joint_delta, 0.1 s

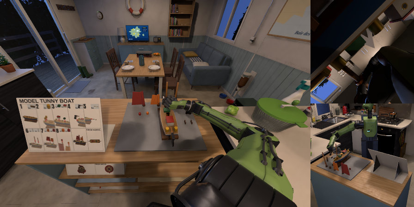R joints -10 66 86 50 -31, 534 -405 176, 97 8 21, -8 100 0, 1, tips 18 34 106, 19 55 108, 6 44 68, -10 42 60. Torso joints 713. Base. Head -34 40. Camera 120 -48 578, 63 -43 -64, -56 -83 0

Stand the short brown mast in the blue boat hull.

R494487501490485499t500502499i501496498m500500500r500500500 T505 B500500500
